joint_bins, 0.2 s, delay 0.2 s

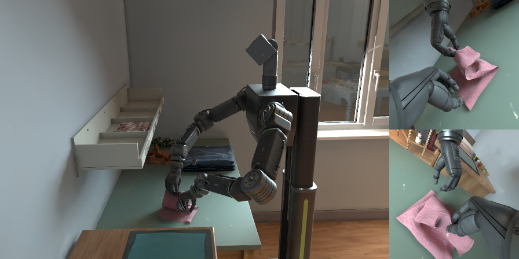R joints 59 25 -89 87 66 -41 -7, 480 30 81, 0 0 -100, 33 94 0, 0, tips 12 29 106, 17 43 106, 2 41 107, -11 39 102, -24 40 92. L joints 31 54 -71 114 24 -40 36, 428 143 63, 6 -4 -100, -81 59 -7, 16, tips 13 -25 104, 18 -53 105, 3 -54 105, -10 -54 102, -23 -56 92. Torso joints 788. Base. Camera 425 1480 867, -3 -95 -31, -100 3 -2

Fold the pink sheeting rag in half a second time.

129 137 129 138 129 126 129 0 128 128 128 128 128 128 128 128 128 128 128 128 128 128 128 128 128 128 128 128 128 128 53 128 128 128 128 128 128 128 128 128 128 128 128 128 128 128 128 128 128 128
